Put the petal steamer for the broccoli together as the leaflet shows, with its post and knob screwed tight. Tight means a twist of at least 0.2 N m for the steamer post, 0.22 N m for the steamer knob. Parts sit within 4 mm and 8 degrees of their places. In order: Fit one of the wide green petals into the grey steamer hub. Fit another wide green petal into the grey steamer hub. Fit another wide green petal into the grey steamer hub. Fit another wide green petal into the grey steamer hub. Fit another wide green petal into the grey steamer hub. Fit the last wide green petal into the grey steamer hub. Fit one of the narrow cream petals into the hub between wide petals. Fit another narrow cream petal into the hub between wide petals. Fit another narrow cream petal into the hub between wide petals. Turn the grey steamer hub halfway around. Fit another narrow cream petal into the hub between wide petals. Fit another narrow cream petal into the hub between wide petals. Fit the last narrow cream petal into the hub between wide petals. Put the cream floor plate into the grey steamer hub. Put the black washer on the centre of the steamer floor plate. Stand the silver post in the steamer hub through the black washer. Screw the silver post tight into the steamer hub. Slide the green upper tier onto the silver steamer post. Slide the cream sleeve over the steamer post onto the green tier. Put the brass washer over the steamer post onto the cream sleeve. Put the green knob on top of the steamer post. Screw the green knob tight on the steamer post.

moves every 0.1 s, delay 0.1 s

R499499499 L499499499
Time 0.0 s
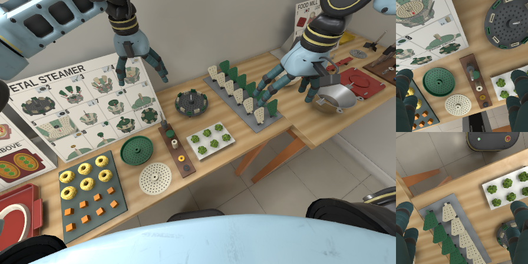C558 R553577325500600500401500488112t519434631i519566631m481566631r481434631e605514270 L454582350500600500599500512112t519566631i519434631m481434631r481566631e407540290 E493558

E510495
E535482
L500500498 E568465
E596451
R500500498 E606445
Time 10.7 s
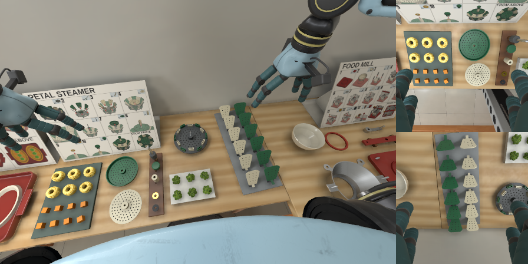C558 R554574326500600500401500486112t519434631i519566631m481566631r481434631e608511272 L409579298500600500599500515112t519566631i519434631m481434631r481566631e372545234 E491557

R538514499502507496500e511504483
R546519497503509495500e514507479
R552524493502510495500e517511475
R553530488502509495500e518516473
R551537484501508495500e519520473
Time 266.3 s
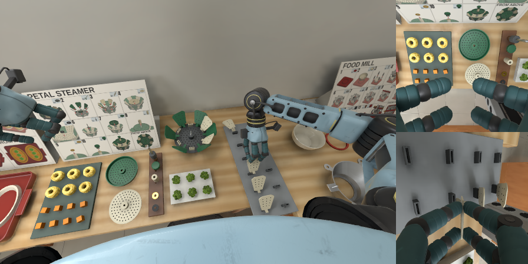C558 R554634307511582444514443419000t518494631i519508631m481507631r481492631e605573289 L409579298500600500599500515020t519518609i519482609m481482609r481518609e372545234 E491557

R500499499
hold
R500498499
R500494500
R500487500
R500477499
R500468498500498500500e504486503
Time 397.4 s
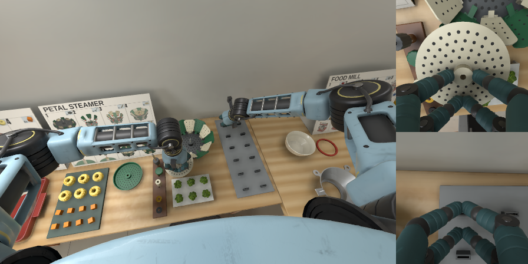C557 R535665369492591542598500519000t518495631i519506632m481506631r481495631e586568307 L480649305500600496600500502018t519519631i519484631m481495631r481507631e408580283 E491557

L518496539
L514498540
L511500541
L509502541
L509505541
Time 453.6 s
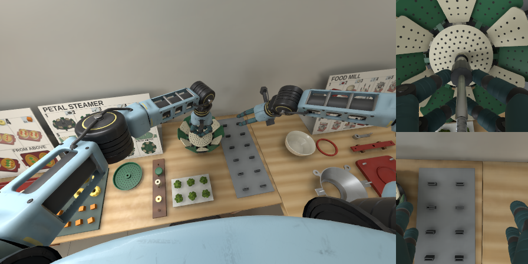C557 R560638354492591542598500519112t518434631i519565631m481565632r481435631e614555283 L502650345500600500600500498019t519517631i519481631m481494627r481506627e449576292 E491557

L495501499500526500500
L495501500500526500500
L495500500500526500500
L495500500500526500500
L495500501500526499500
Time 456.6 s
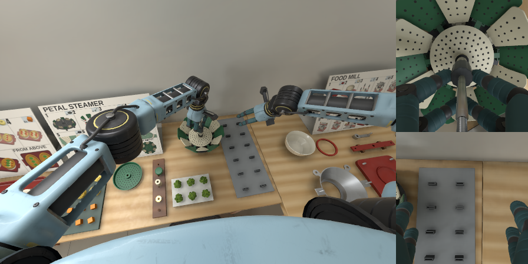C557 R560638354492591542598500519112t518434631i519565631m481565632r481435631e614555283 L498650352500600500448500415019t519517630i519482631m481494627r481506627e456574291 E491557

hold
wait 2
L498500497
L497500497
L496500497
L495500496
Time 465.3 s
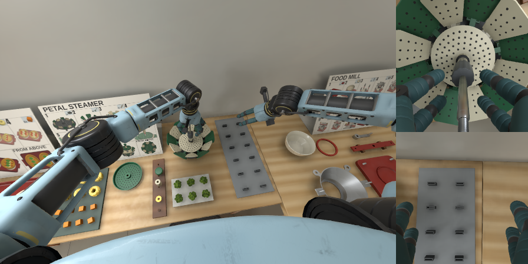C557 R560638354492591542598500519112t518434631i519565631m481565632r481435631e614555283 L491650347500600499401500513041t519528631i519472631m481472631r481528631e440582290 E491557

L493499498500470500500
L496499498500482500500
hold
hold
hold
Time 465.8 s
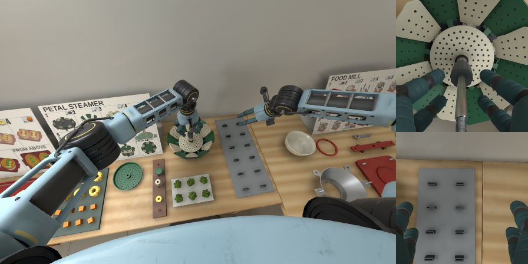C557 R560638354492591542598500519112t518434631i519565631m481565632r481435631e614555283 L489650347500600500404500472041t519528631i519472631m481472631r481528631e438583290 E491557

hold
Lt500491500i500510500m500509500r500491500
Lt500489500i500512500m500512500r500488500
Lt500489500i500512500m500512500r500488500
Lt500498500i500505499m500505499r500495499
Lt500493498i500513495m500511496r500489496
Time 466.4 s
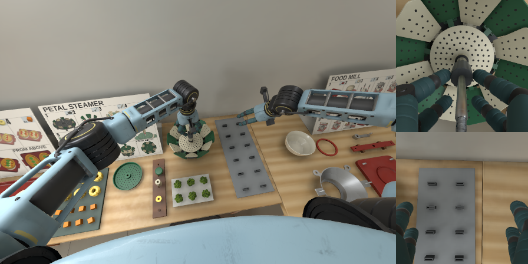C557 R560638354492591542598500519112t518434631i519565631m481565632r481435631e614555283 L488650347500600500404500471022t519519631i519480632m481483631r481517631e438583290 E491557

Lt500487494i500522490m500519491r500482491
Lt500484493i500525488m500521490r500479490
Lt500483493i500527488m500517492r500483492
Lm500512494r500488494
hold
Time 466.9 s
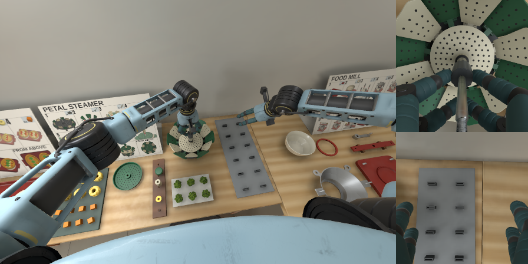C557 R560638354492591542598500519112t518434631i519565631m481565632r481435631e614555283 L488651347500600500404500471019t519518630i519482631m481495626r481506626e438584290 E491557

hold
L499499499500503500500
L501499499500511500500
L502500499500518500500
L503501499500523500500
L503502499500525500500
L504502499500526500500
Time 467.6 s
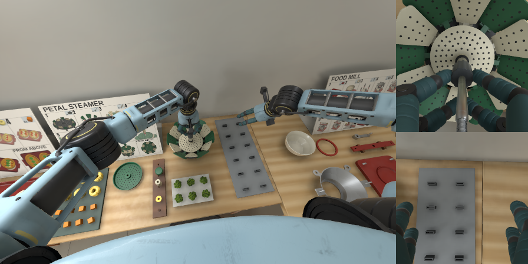C557 R560638354492591542598500519112t518434631i519565631m481565632r481435631e614555283 L489651347500600499400500490019t519518630i519482631m481495626r481506626e439583290 E491557

L503502498500526500500
L503501498501526500500
L503501498501526500500
L503501497501526500500
L503501497500525499500
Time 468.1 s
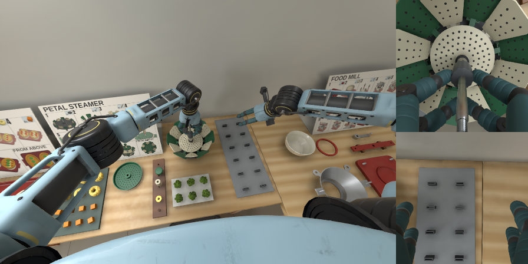C557 R560638354492591542598500519112t518434631i519565631m481565632r481435631e614555283 L491651347500600500403500523019t519518630i519482631m481495626r481506626e440582291 E491557

L503501497500525499500
L503501497500526500500
L503501496500526500500
L503501496501526500500
L503501496501526499500
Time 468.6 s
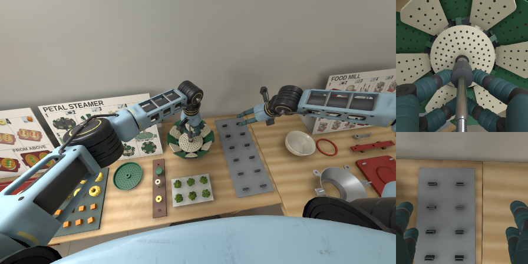C557 R560638354492591542598500519112t518434631i519565631m481565632r481435631e614555283 L492651346500600499417501556019t519518630i519482631m481495626r481506626e441581291 E491557

L503501496500526499500
L502501495500525500500
L502501495500525500500
L502501495501526500500
L502501495500526499500
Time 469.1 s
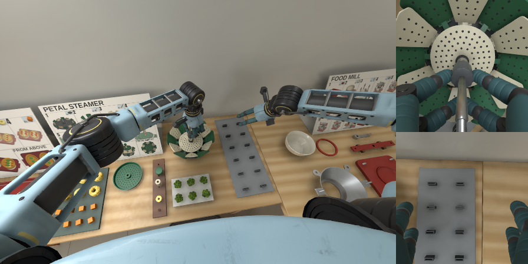C557 R561638354492591542598500519112t518434631i519565631m481565632r481435631e615555283 L494651345500600499445501584019t519518630i519482631m481495626r481506626e441581291 E491557

L502501494500526499500
L501501494500526499500
L501501494500526500500
L501501494500525500500
L501501494500525500500
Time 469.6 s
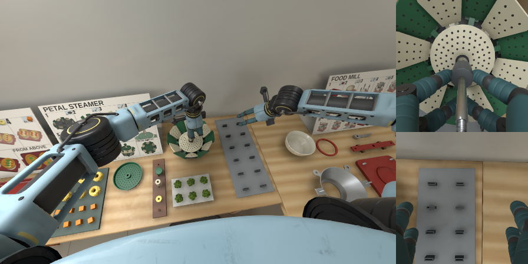C557 R560638354492591542598500519112t518434631i519565631m481565632r481435631e615555283 L494651344500600499475501597019t519518630i519482631m481495626r481506626e440580291 E491557

L500501494500525499500
L499501494500526499500
L499501494500526499500
L499501494500526499500
L499501494500526499500
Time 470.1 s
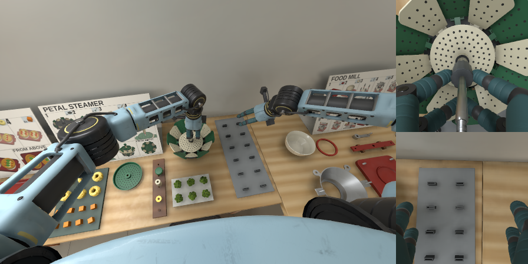C557 R560638354492591542598500519112t518434631i519565631m481565632r481435631e614555283 L494651342500600499511501599019t519518630i519482631m481495626r481506626e439580292 E491557

L499501494500526500500
L498501494500526500500
L498501494500525500500
L498501494500525499500
L497501494500526499500
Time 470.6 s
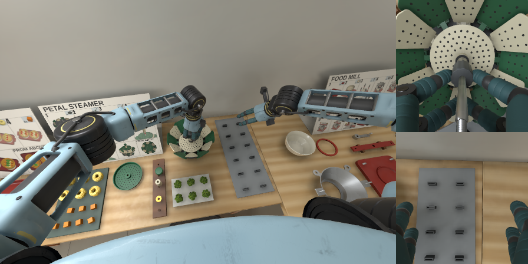C557 R561638354492591542598500519112t518434631i519565631m481565632r481435631e615555283 L494651340500600499548501587019t519518630i519482631m481495626r481506626e437579292 E491557

L497501494500526499500
L497501495500526499500
L496502495500526500500
L496501495500526500500
L496501495500526500500
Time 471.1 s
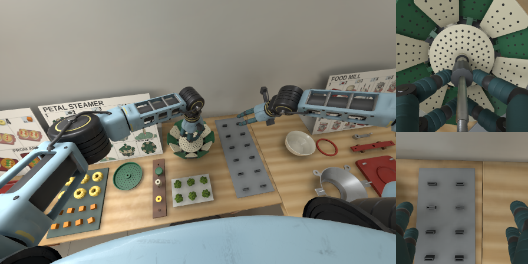C557 R560638354492591542598500519112t518434631i519565631m481565632r481435631e614555283 L493651339500600500576500564019t519518630i519482631m481495626r481506626e434578292 E491557

L496501496499525499500
L495501496499525499500
L495501496500525499500
L495501496500526500500
L495502497500526500500
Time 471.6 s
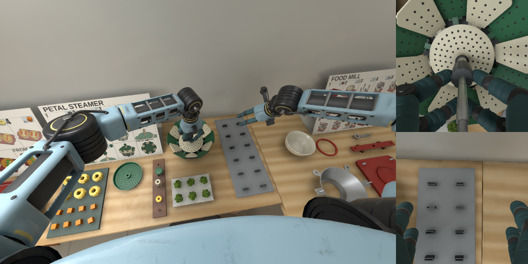C557 R560638354492591542598500519112t518434631i519565631m481565632r481435631e614555283 L492651338500600500593500537019t519518630i519482631m481495626r481506626e433577292 E491557

L495502497500526500500
L495501497500526500500
L495501498499526500500
L495501498499526500500
L495501498499525500500
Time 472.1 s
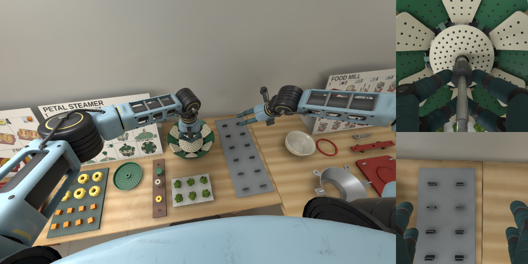C557 R560638354492591542598500519112t518434631i519565631m481565632r481435631e614555283 L490651338500600500600500498019t519518630i519482631m481495626r481506626e431576292 E491557

L495501498500525499500
L495502499500526499500t499484494i501526488
L495501499500526499500i501526488
L495501499500526500500i501526488
L495501500499526500500i501526488
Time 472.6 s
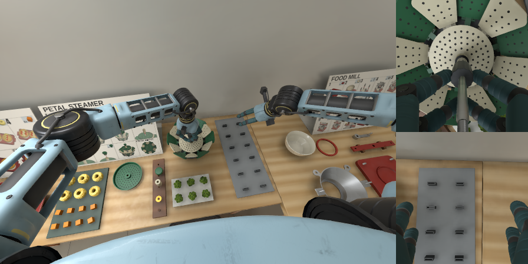C557 R560638354492591542598500519112t518434631i519565631m481565632r481435631e614555283 L489651338500600500594500466019t519518630i519482631m481495626r481506626e430576292 E491557

L495501500499526500500i501526488
L495502500500526500500i501526488
L495502500500525500500i501526488
L495501501500525500500
L495501501500525500500
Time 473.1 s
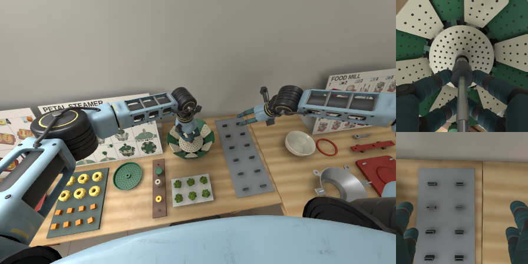C557 R560638354492591542598500519112t518434631i519565631m481565632r481435631e614555283 L487651339500600500576500435019t518518630i519482631m481495626r481506626e429575292 E491557

L496501501500526500500
L496502501500526500500
L496502502500526500500
L496501502499526500500
L496501502499526501500
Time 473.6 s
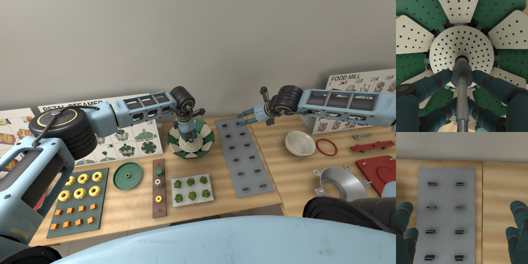C557 R560638354492591542598500519112t518434631i519565631m481565632r481435631e614555283 L486651340501600500548500412019t518518630i519482631m481495626r481506626e429574293 E491557

L497501502500526501500
L497502502500525500500
L497502502500525500500
L498502503500526500500
L498501503500526500500
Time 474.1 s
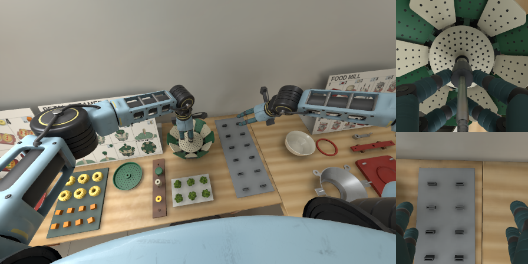C557 R560638354492591542598500519112t518434631i519565631m481565632r481435631e614555283 L485651342501600500514500401019t518518630i519482631m481495626r481506626e430574293 E491557

L498501503500526500500
L498502503500525500500
L499501503500525501500
L499501503500526501500
L500501503500526501500
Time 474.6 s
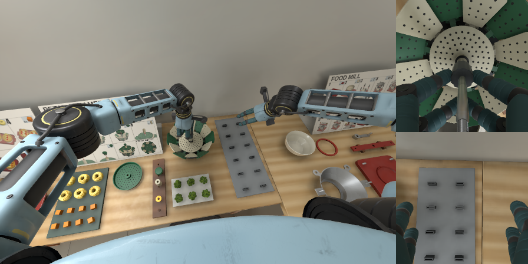C557 R560638354492591542598500519112t518434631i519565631m481565632r481435631e614555283 L485651343501600500478500402019t518518630i519482631m481495626r481506626e431573293 E491557

L500502503500526500500
L500501502501526500500
L500501502501522500500
L499501501501515500500
hold
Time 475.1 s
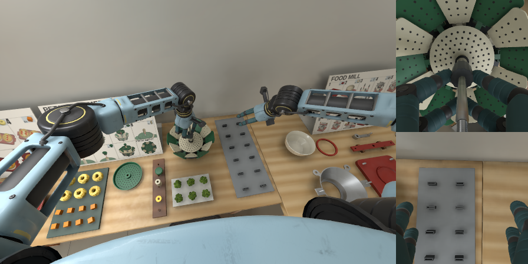C557 R560638354492591542598500519112t518434631i519565631m481565632r481435631e614555283 L486651345501600500443500418019t518518630i519482631m481495626r481506626e433573294 E491557

hold
hold
hold
L499500499500500500500
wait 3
L499499499
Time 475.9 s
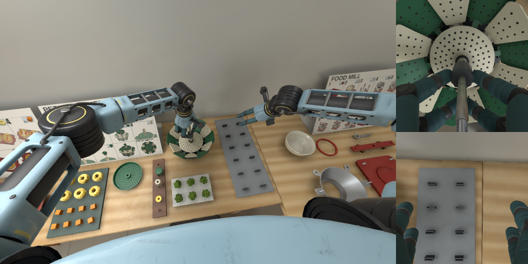C557 R560638354492591542598500519112t518434631i519565631m481565632r481435631e614555283 L486651345501600500439500421019t518518630i519482631m481495626r481506626e433573294 E491557

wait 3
Lt500487496i500522491m500510496r500490496
Lt500495498i500509497m500504498r500496498
Lt500501500i500499500m500499500r500501500
Lt500503500i500497500m500497500r500503500
Lt500505500i500495500m500495500r500505500
Lt500510500i500490499m500485502r500515502
Li500492500m500483503r500516503
Lt500504500i500495500m500485503r500515503
Lm500490502r500510502
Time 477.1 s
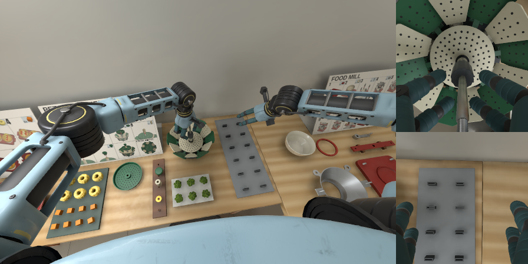C557 R560638354492591542598500519112t518434631i519565631m481565632r481435631e614555283 L486651345501600500439500420040t518528630i519473631m481480629r481520629e434573293 E491557

hold
Lt500500501m500497501r500503501
Lm500498501r500502501
L499500498500499500500
L498501498500493500500
L497502496500484500500
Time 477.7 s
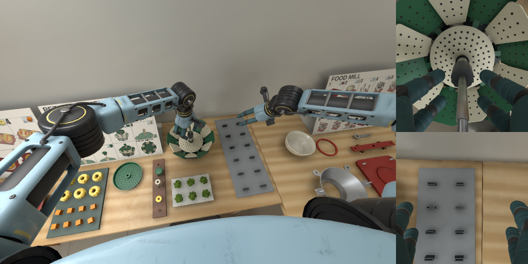C557 R560638354492591542598500519112t518434631i519565631m481565632r481435631e614555283 L486651345501600500440500420040t518528631i519472631m481472631r481528631e434573293 E491557

L496501495500470500500
L497500493500459500500
L497500492500452501500
L498500490500449500500
L499499490500448500500
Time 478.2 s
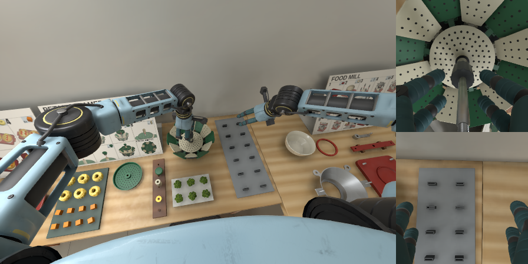C557 R560638354492591542598500519112t518434631i519565631m481565632r481435631e614555283 L485652343500600500491500400040t518528631i519472631m481472631r481528631e431573293 E491557

L500498490500447500500
L501498490499447500500
L502499490499447500500
L503500491499448500500
L504500493500448500500
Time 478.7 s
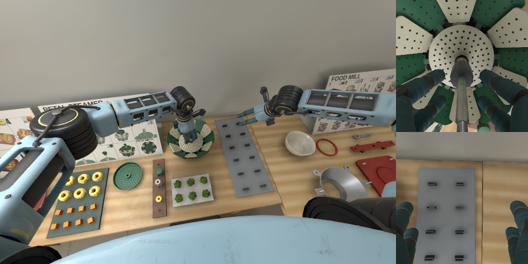C557 R560638354492591542598500519112t518434631i519565631m481565632r481435631e614555283 L486651339500600500555499416040t518528631i519472631m481472631r481528631e429574293 E491557

L506500494500448500500
L507499495500447500500
L508499496500447500500
L508499497500447500500
L508499498500448501500
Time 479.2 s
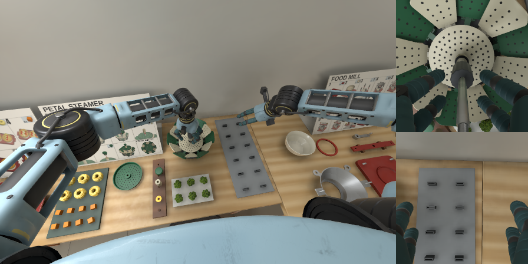C557 R560638354492591542598500519112t518434631i519565631m481565632r481435631e614555283 L489651338500600499598499483040t518528631i519472631m481472631r481528631e431576292 E491557

L507499499500448501500
L507499500500448500500
L507499501500447500500
L507499502500447500500
L506500504500447500500
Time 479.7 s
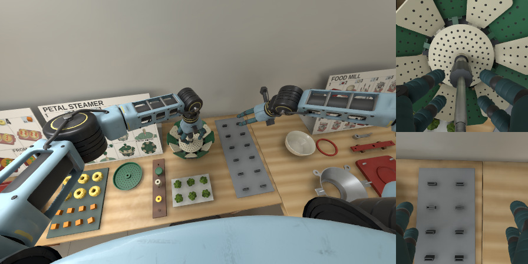C557 R560638354492591542598500519112t518434631i519565631m481565632r481435631e614555283 L492651338500600499588500547040t518528631i519472631m481472631r481528631e433577292 E491557

L506500505500448500500
L505500505500448500500
L503500505500448500500
L502499506500448500500
L501499507500447501500
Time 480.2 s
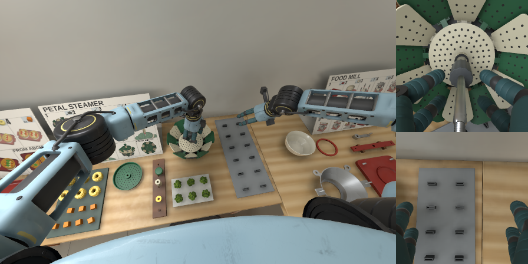C557 R560638354492591542598500519112t518434631i519565631m481565632r481435631e614555283 L495652341501600499533501594040t518528631i519472631m481472631r481528631e437578292 E491557

L499500507500447501500
L498500507500447501500
L496500506500448500500
L495500506500448500500
L494499505501448500500
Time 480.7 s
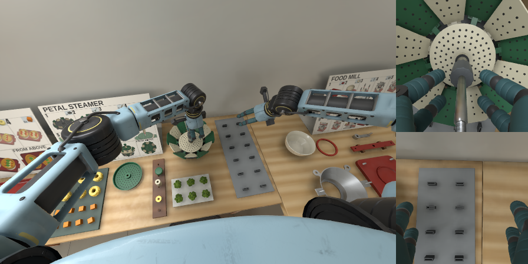C557 R560638354492591542598500519112t518434631i519565631m481565632r481435631e614555283 L494652344500600499460501592040t518528631i519472631m481472631r481528631e441579292 E491557

L493499505501448500500
L492499504500448500500
L491499503500447500500
L491498501500447500500
L491498499500447501500
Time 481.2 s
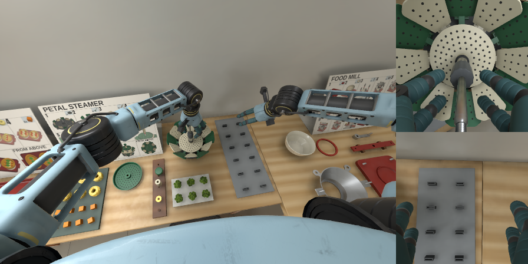C557 R560638354492591542598500519112t518434631i519565631m481565632r481435631e614555283 L492652347501600500409501541040t518528631i519472631m481472631r481528631e441580291 E491557

L491499498500449500500
L492499498500455500500
L493498498500464500500
L495498499500477500500
hold
